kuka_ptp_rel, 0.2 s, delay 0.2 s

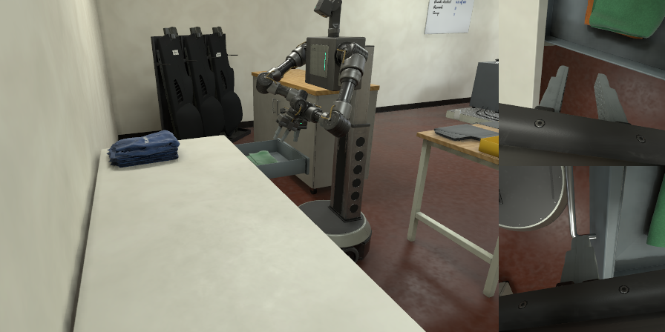R joints 66 -11 -136 124 -76 -50 128, 226 -77 796, 17 5 -98, 95 24 18, 0. L joints 30 32 -80 128 79 -98 -85, 436 180 899, 47 -10 -88, -88 -3 -47, 34. Torso joints 825. Base. Camera 1075 1860 1446, -25 -90 -36, -96 28 -2

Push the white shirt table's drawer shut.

R: PTP_REL {A1 -2.16, A2 2.63, A3 1.30, A4 -2.76, A5 1.73, A6 -1.13, A7 -5.96}
R: GRIP(0.2)
L: PTP_REL {A1 0.32, A2 0.02, A3 -0.15, A4 0.05, A5 -0.32, A6 -0.28, A7 0.46}
SET_torso({t1 -1.4})
